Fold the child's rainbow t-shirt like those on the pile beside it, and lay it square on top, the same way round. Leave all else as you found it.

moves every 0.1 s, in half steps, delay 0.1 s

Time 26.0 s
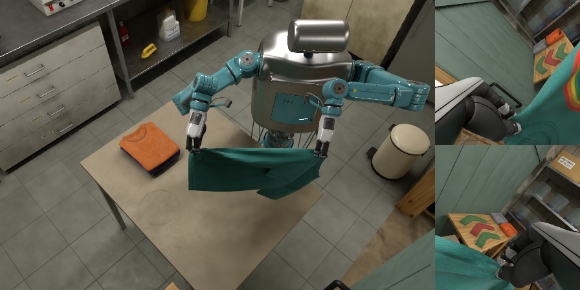C555 R485743423497597475458476412000t514536624i522550625m503549626e476760498 L589742415497597475526525593000t516466625i521451625m503454625e668711449

B493527424
B492528422
B492527421
B492527422
B493526424
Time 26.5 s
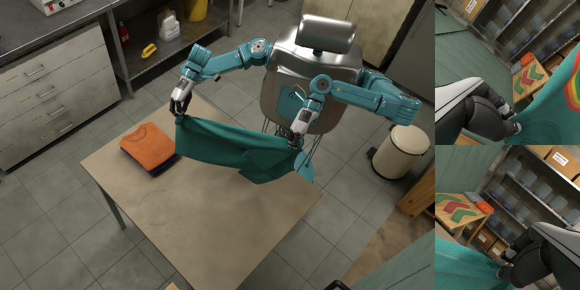C555 R471742464490597477434476429000t513536624i522550625m503549626e484760538 L567742425490597476552525581000t517466625i521451625m503454625e654711434

B493525428
B494523434
Rt506533485 B494521440
B494519447
B495516455
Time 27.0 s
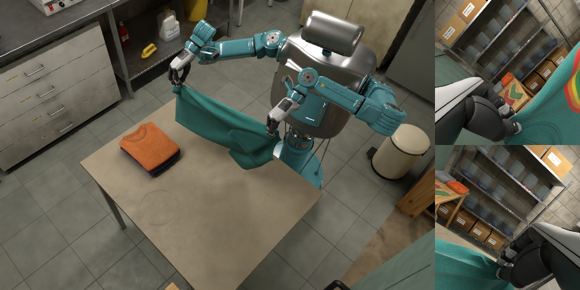C555 R468743500484597480418476448000t513536624i522550625m503549626e499760568 L552743438484597480571525566000t517466625i521451625m503454625e638711425

B496512465
B497509475
B498505484
hold
hold
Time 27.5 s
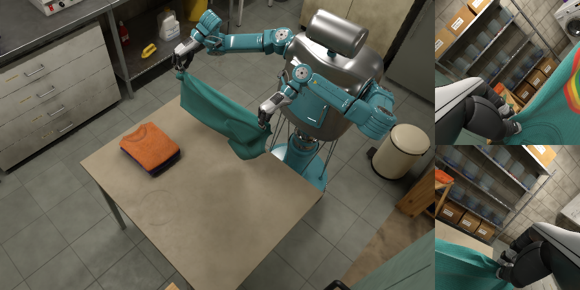C555 R470742516482597482413476457000t513536624i522550625m503549626e507760578 L547742445482597481578525558000t517466625i521451625m503454625e633711423

hold
hold
hold
hold
hold
